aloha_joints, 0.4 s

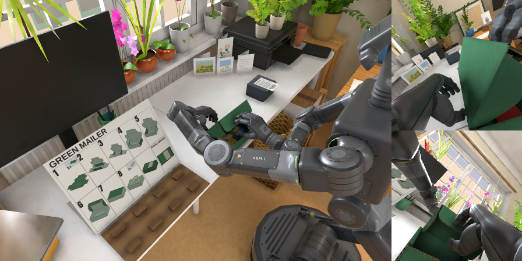R joints 46 7 -88 113 -61 -99 74, 442 58 868, 87 -5 -49, 49 -3 87, 34, tips 15 21 124, 21 68 125, 4 72 126, -13 72 121, -28 75 110. L joints 76 17 -64 43 115 -78 -67, 587 50 789, -22 -27 -94, -8 96 -26, 42, tips 16 -19 124, 21 -76 125, 4 -78 125, -13 -77 121, -27 -78 109. Torso joints 200. Base. Camera 52 760 1609, 48 -54 -69, -76 -65 -2
[1.332, 0.291, -1.114, 0.751, 2.011, -1.364, -1.175, 0.44, 0.016, -0.019, 0.124, 0.021, -0.076, 0.125, 0.004, -0.078, 0.125, -0.013, -0.077, 0.121, -0.027, -0.078, 0.109, 0.796, 0.117, -1.529, 1.972, -1.061, -1.733, 1.299, 0.35, 0.015, 0.021, 0.124, 0.021, 0.068, 0.125, 0.004, 0.072, 0.126, -0.013, 0.072, 0.121, -0.028, 0.075, 0.110, 0.200, 0.000, 0.000, 0.000]

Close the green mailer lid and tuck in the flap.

[1.392, 0.375, -1.097, 0.962, 1.987, -1.395, -1.018, 0.29, 0.015, -0.027, 0.125, 0.021, -0.067, 0.125, 0.004, -0.070, 0.125, -0.013, -0.068, 0.121, -0.028, -0.070, 0.109, 0.796, 0.116, -1.526, 1.968, -1.053, -1.732, 1.298, 0.35, 0.015, 0.022, 0.124, 0.021, 0.071, 0.125, 0.004, 0.070, 0.125, -0.013, 0.072, 0.122, -0.028, 0.074, 0.109, 0.200, 0.000, 0.000, 0.000]
